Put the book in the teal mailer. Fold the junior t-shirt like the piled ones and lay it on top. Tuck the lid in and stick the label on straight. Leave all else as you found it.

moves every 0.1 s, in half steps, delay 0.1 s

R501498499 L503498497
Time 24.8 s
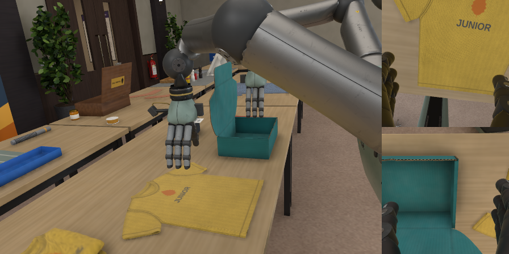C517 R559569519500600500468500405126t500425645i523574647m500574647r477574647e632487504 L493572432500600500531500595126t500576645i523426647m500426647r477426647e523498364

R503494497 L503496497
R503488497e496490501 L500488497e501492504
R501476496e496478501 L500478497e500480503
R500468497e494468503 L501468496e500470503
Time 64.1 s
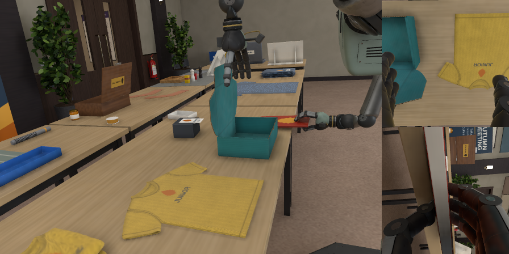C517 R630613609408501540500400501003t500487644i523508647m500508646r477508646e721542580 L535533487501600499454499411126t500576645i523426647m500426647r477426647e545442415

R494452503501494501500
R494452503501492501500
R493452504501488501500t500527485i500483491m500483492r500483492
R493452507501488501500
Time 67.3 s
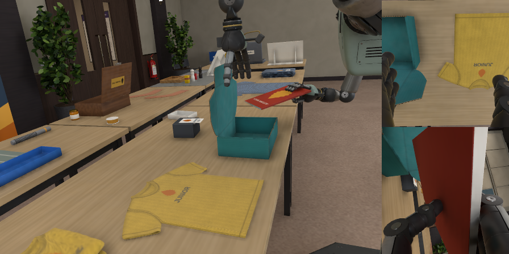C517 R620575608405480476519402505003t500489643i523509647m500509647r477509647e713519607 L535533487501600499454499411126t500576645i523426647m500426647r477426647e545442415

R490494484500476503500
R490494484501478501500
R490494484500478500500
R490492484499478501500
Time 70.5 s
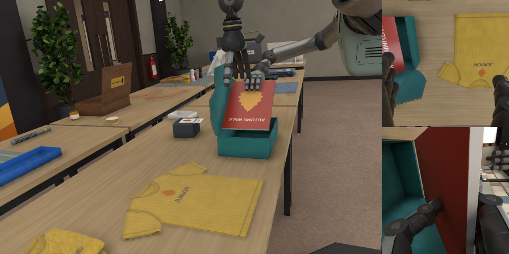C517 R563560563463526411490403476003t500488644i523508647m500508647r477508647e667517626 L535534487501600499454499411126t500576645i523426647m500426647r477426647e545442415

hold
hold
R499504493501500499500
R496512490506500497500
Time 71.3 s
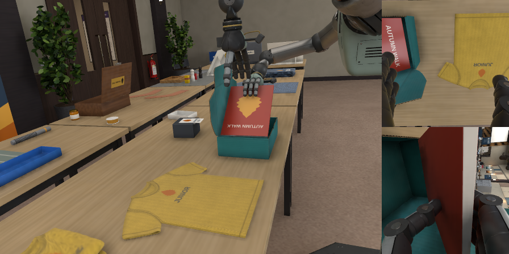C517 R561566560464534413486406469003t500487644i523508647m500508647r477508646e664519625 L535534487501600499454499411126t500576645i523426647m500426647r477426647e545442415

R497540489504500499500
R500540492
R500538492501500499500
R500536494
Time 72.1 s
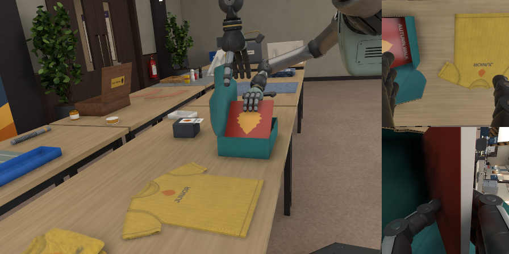C517 R560582558465538414485407466003t500487645i523508647m500508647r477508646e659526623 L535533487501600499454499411126t500576645i523426647m500426647r477426647e545442415

hold
hold
R500504500503500500500
R499512504507500499500t500523490m500480489r500481490
R500514506510500496500
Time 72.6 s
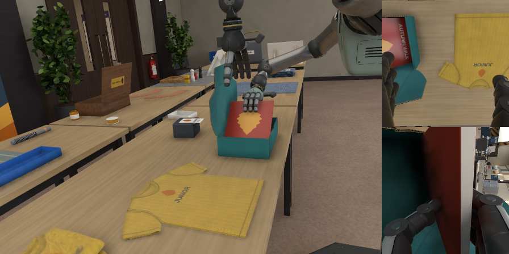C517 R560582558465539415485408464003t500487645i523508647m500508647r477508646e659526623 L535533487501600499454499411126t500576645i523426647m500426647r477426647e545442415

R503514509511500495500
R505512509511500495500
R507512510513500496500
R505514509514500495500t500525488i500482490m500482490r500483490
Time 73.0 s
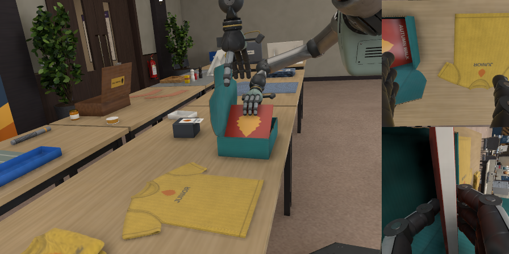C517 R560586560467547418481412457003t500486645i523506646m500506646r477507646e657525623 L535533487501600499454499411126t500576645i523426647m500426647r477426647e545442415

R504514510514500495500
R503514509514500495500
R503514509514500495500
R505514509514500495500t500527487i500485491m500485491r500485492
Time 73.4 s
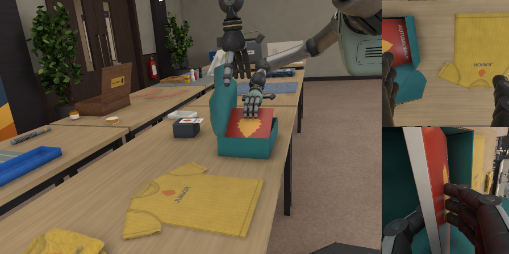C517 R561590562469557424478418448003t500485646i523505645m500505645r477505645e656524623 L535533487501600499454499411126t500576645i523426647m500426647r477426647e545442415

R505516509514500495500
R507516507514500495500t500529485i500486492m500486492
R507514507514500495500
R507514507514500495500
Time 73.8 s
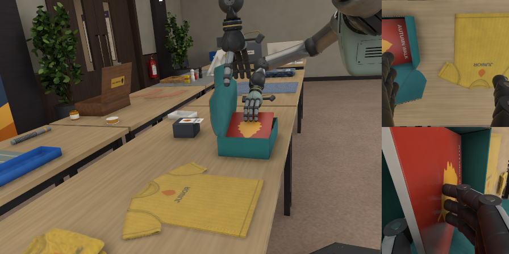C517 R562594565471565430475424440003t500484647i523504644m500504644r477505644e655523624 L535534487501600499454499411126t500576645i523426647m500426647r477426647e545442415

R507512504514500495500
R506510503
R504506501507500496500
Re490494501
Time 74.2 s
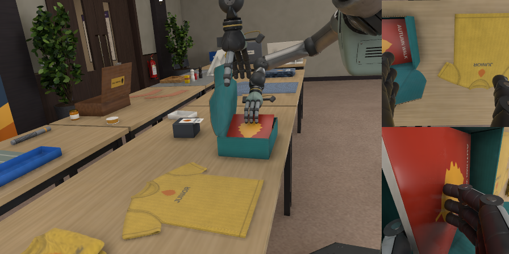C517 R563596566472570434474428436004t500484647i523506644m500506644r477506644e654523624 L535533486501600499454500411126t500576645i523426647m500426647r477426647e545442415

hold
Ri500486494m500486494r500486494
R506504500t500523489i500489495m500489495r500489495
R506500500513500493500t500508498i500496499m500496499r500496499
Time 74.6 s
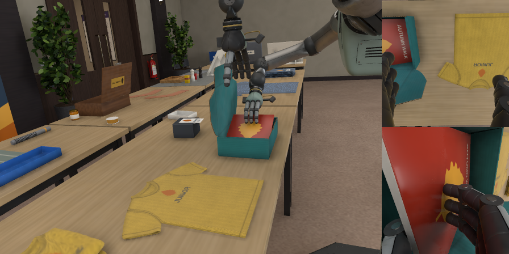C517 R563596566472569433474428436004t500484647i523506644m500506644r477506644e654522624 L535534487501600499454500411126t500576645i523426647m500426647r477426647e545442415

R507494502519500490500t500499500i500501500m500501500r500500501
R504490499521500491500r500500499
R500490497521500491500t500500499r500499499
R500490497521500491500t500500499i500499499m500499499r500499499
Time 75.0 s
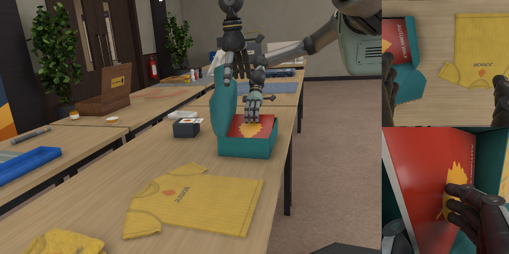C517 R563596566475575439471434431010t500481647i523509645m500509645r477509646e652521624 L535534487501600499454499411126t500576645i523426647m500426647r477426647e545442415

R500490497520500492500t500499499i500501499m500501499r500501499
R500492497519500493500t500497499i500506500m500506500r500506500
R500494497519500493500t500495498i500512500m500512500r500512500
R501492499520500492500t500492498i500518501m500517501r500517501
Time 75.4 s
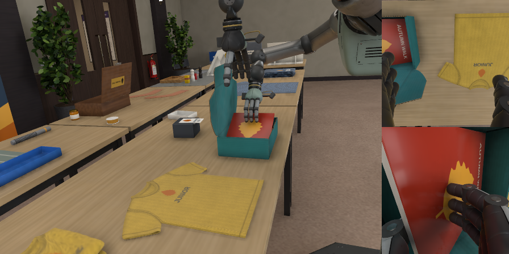C517 R563595566479584449467445423017t500478647i523512645m500512645r477512645e648520624 L535533487501600499454499411126t500576645i523426647m500426647r477426647e545442415

R503494497520500492500t500489497i500516501m500515501r500516501
R501494499520500492500t500487498i500512501m500512501r500512501
R500496497520498492500t500485498i500510501m500510501r500510501
R500498497520500492500t500484498i500510500m500510500r500510500e455482493
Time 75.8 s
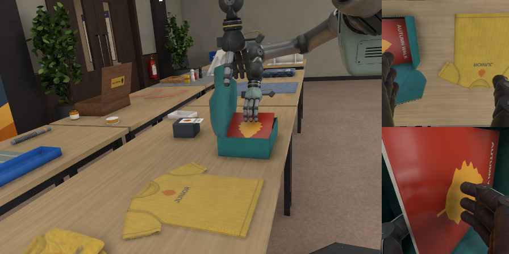C517 R563594567484591461465458416045t500467644i523530646m500529646r477530646e642519623 L535533487501600499454499411126t500576645i523426647m500426647r477426647e545442415

R500500497519500493500t500484498i500511500m500511500r500510500
R501500499519500493500t500484498i500512500m500511500r500511500e455472493
R503500497519500493500t500484499i500512500m500512500r500511500
R501500499516500493500t500484499i500512500m500512500r500512500e456476489
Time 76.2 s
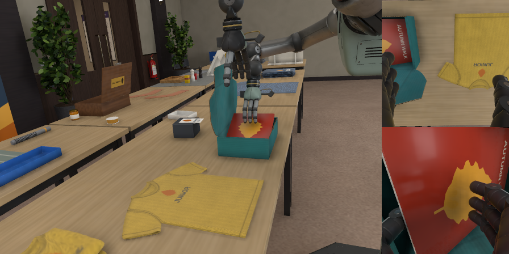C517 R563595567489596474463472411076t500448642i523542646m500542647r477542647e633515622 L535534487501600499454499411126t500576645i523426647m500426647r477426647e545442415

R501502499513500493500t500488500m500509500r500509500
R503502503513500496500t500499502e469484491
R507502507511500495500t500503502
R504496507507500496500t500505502e482482495
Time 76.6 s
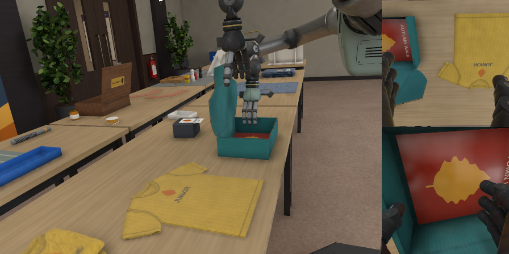C517 R563595567493599484462483409100t500436643i523554647m500553647r477553647e626511620 L535534486501600499454500411126t500576645i523426647m500426647r477426647e545442415

R501490504504500499500t500503501e487478498
R501484501503500500500t500502501e487478498
R504482501t500502501e492478500
R507476499501500499500e493472501
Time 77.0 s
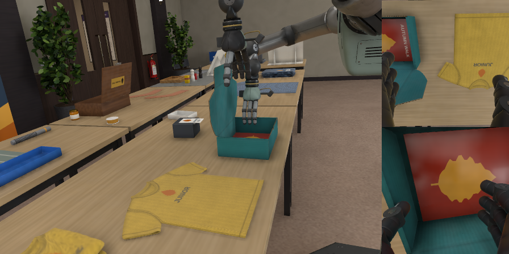C517 R564594568495599488462487408095t500442645i523554647m500554647r477554647e623507620 L535534487501600499454499411126t500576645i523426647m500426647r477426647e545442415

R509468497504500499500t500502500e490460501
R511452497504500499500e491442503
R513438499504500499500e490432501
R513430493506500497500e487424496
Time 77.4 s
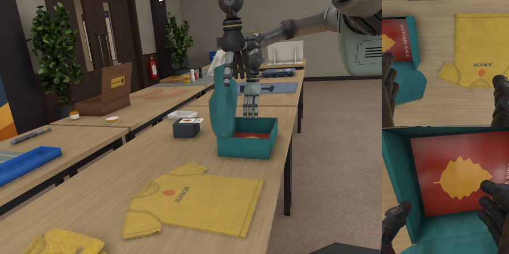C517 R565587568496599491462490408093t500444645i523554647m500554647r477554647e622498621 L535534487501600499454500411126t500576645i523426647m500426647r477426647e545442415

R513430485506500497500e482422487
R515436478506500497500e483424486
R515440475504500496500e482422478
R513452479504500496500e483432477
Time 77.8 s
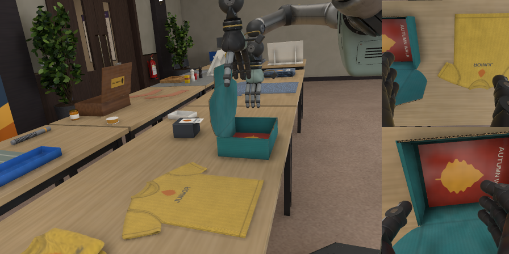C517 R568572566497600495462494408092t500444645i523554647m500554647r477554647e620481619 L535534486501600499454499411126t500576645i523426647m500426647r477426647e545442415

R512466486e492450483
R507482490
R503494497500500500500
R503498500
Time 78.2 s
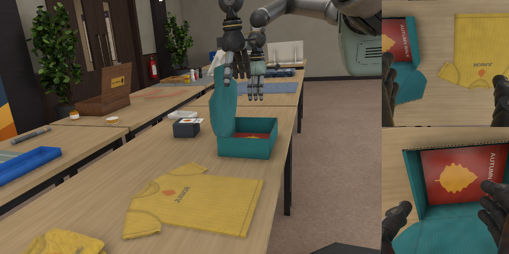C517 R570565563499600497461497408092t500444645i523554647m500554647r477554647e619470616 L535533486501600499454500411126t500576645i523426647m500426647r477426647e545442415

hold
hold
B501505499
B501513496
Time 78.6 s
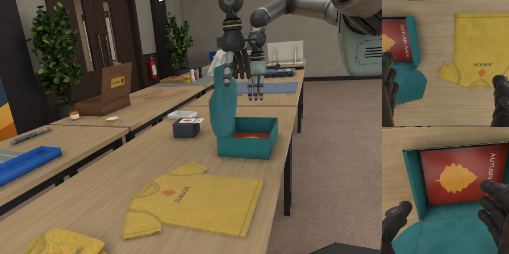C517 R570565563499600497461497408092t500444645i523554647m500554647r477554647e619470616 L535534487501600499454500411126t500576645i523426647m500426647r477426647e545442415

B501522493
B502531491
B503539490
B504547487
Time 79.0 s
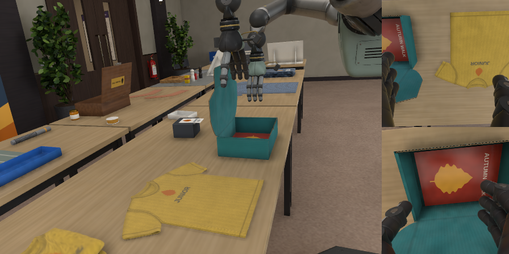C517 R568565557499600496460496409092t500444645i523554647m500554647r477554647e617470609 L532533482500600499452499412126t500576645i523426647m500426647r477426647e540442409

B504554485
B505559483
B505562482
B506567481
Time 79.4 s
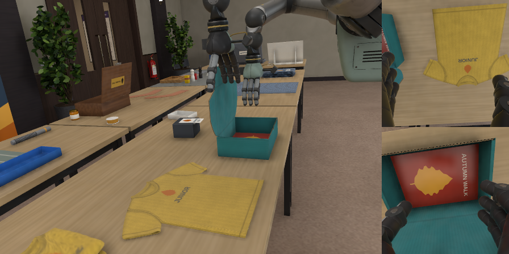C517 R560565541499600497456496410092t500444645i523554647m500554647r477554647e612470590 L521534466500600499448499414126t500576645i523426647m500426647r477426647e526442394

B506569480
B506569480
B505570480
B505568481
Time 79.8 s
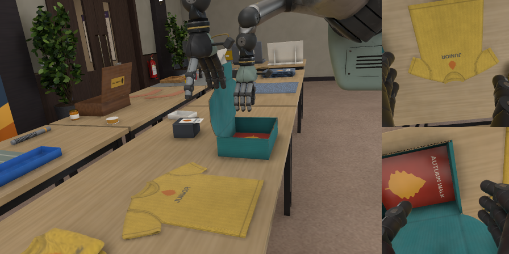C517 R550565520498600497451496413092t500444645i523554647m500554647r477554647e604470567 L506533448500600499443499418126t500576645i523426647m500426647r477426647e507442376

B505564482
B505561482
B505555484
B504549486
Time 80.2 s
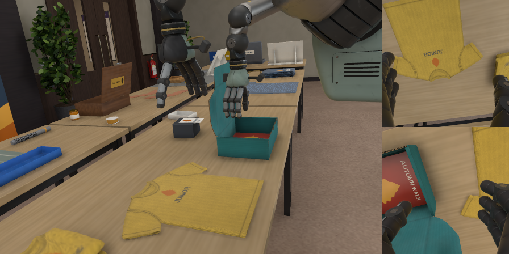C517 R538565500498600497446497416092t500444645i523554647m500554647r477554647e596470544 L490534431501600499439500421126t500576645i523426647m500426647r477426647e488442360

B503542488
B502535490
B502526493
B501517495
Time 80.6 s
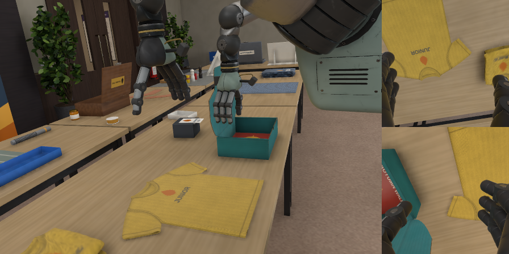C517 R529565487498600497443497418092t500444645i523554647m500554647r477554647e588470528 L479534420501600499436500423126t500576645i523426647m500426647r477426647e473442348

B501507497
hold
hold
hold
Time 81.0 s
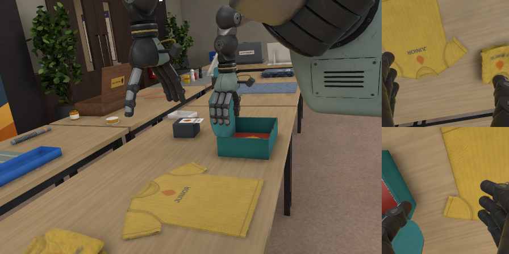C517 R528565485498600497442497419092t500444645i523554647m500554647r477554647e588470527 L477534419500600499435500424126t500576645i523426647m500426647r477426647e471442347

hold
hold
R499506479500498500500t500503500i500497500m500498500r500498500e483490491 L494514503500498500500t500497500i500503500m500503500r500503500
R501514460501496499500t500506500i500493500m500494500r500495500e465482484 L487532512500494500500t500494500i500506500m500506500r500506500
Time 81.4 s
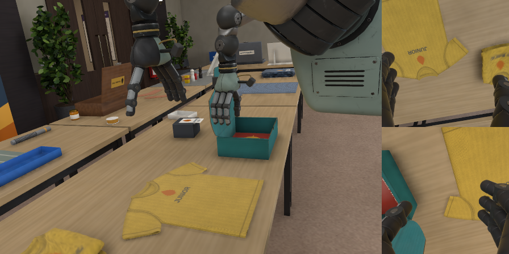C517 R529565486498600497442497419092t500444645i523554647m500554647r477554647e588470527 L477534419500600499435500424126t500576645i523426647m500426647r477426647e471442347

R498520441503492500500t500509500i500490500m500491500r500492500e447488476 L478554521500492500500t500491500i500509500m500509500r500509500
R496522424503490500500t500510500i500489500m500489500r500490500 L468568525500490500500t500490500i500510500m500510500r500510500
R497526416501490499500t500508500i500489500m500489500r500489500 L470574529500488500500t500490500i500510500m500510500r500510500
R499528418501490499500t500506500i500489500m500489500r500489500 L471574531501486501500t500492500i500510500m500510500r500510500
